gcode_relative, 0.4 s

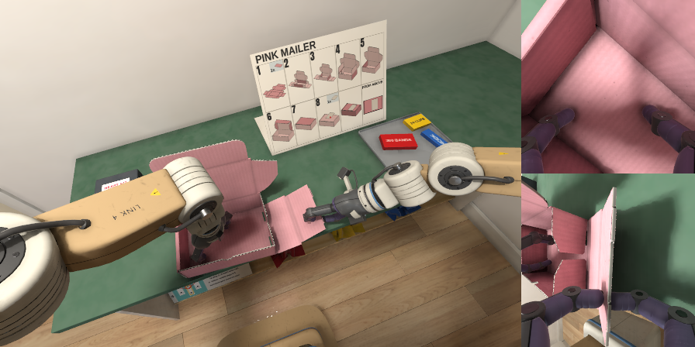R 375 -199 48, 22 67 -71, -5 -72 -70, 2, tips 0 -12 124, 0 6 121. L 419 44 19, 13 10 -99, 62 -78 0, 77, tips 0 47 146, 0 -46 146. Base. Camera 179 -48 610, 55 -12 -83, -31 -95 -7

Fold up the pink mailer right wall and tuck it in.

T1 G91 G1 X-0.1 Y-0.5 Z-0.6 A0.1 B0.1 C0.0 S0.0
T1 M100 (thumb) 0.0 4.5 0.9
T1 M100 (index) 0.0 -1.8 3.6
T2 G91 G1 X0.0 Y0.0 Z0.0 A0.0 B0.0 C0.0 S82.2
